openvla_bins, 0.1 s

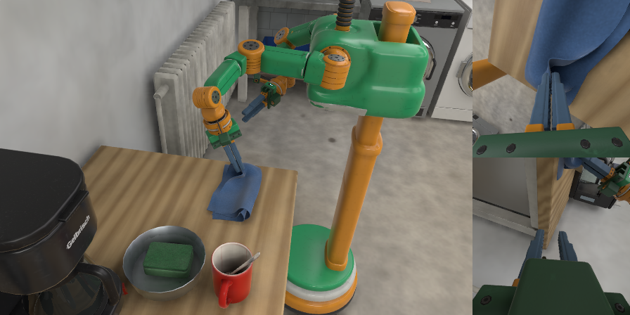R 32 -138 1193, -66 63 -42, -4 -58 -81, 22. L 7 25 1003, 34 73 59, -89 45 -5, 2. Camera 1516, 1 -80 -60

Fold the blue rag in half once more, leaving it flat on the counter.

128 128 128 128 128 128 70 127 126 128 124 116 124 0
